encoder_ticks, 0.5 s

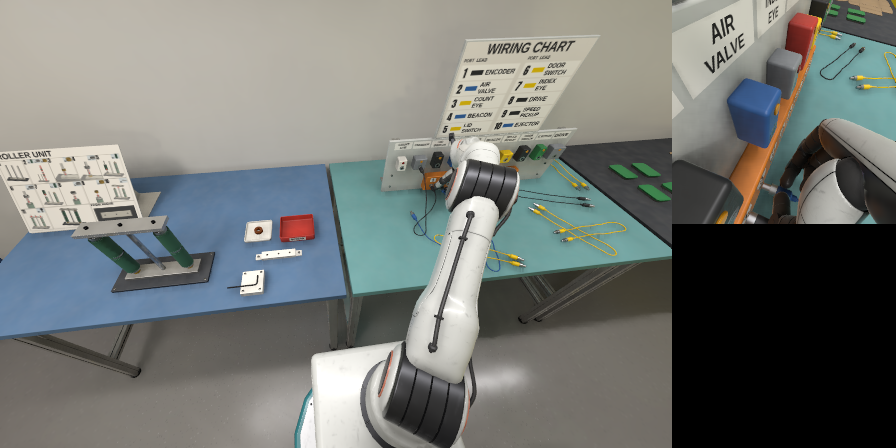R joints 32 53 63 -26 46 66, 762 -422 888, 36 28 -89, -2 -95 -31, 0, tips 25 50 155, 26 80 157, 9 62 96, -14 59 86, -30 57 77. Torso joints 530. Base. Head -8 49. Camera 20 144 1594, 65 -9 -75, -14 -99 0
2408,2655,2760,1757,2574,2799,0,25,50,155,26,80,157,9,62,96,-14,59,86,-30,57,77,530,0,0,2048,1960,2601

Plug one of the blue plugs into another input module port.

2413,2639,2788,1761,2559,2801,0,25,52,154,26,76,155,9,63,96,-14,59,86,-30,57,77,530,0,0,2048,1961,2601
